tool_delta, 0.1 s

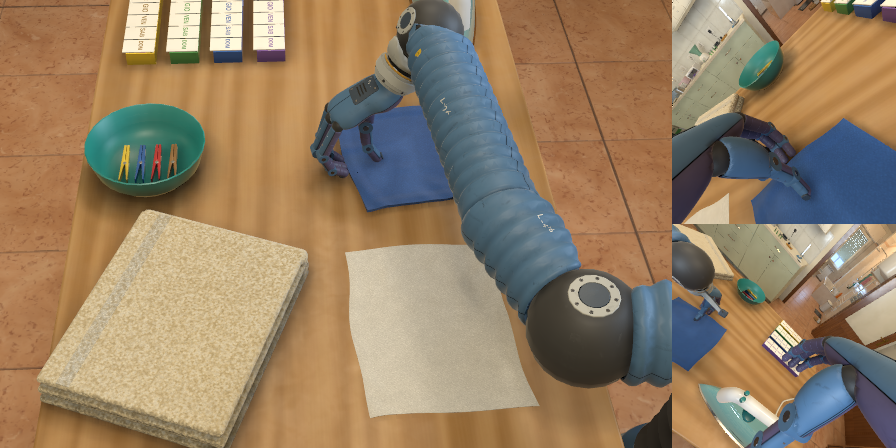R 239 700 1300, 0 100 0, -100 0 -6, 116, tips 15 -27 139, 23 111 142, 6 111 142, -11 112 137. L 48 975 1020, 6 100 1, 97 -7 23, 39, tips 15 -14 144, 23 -68 142, 6 -68 142, -10 -70 137. Camera 992, 1 74 67, 100 -2 0

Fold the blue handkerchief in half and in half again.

R500500500500500500500 L500501502500500500494t500494501i500504499m500502500r500507500
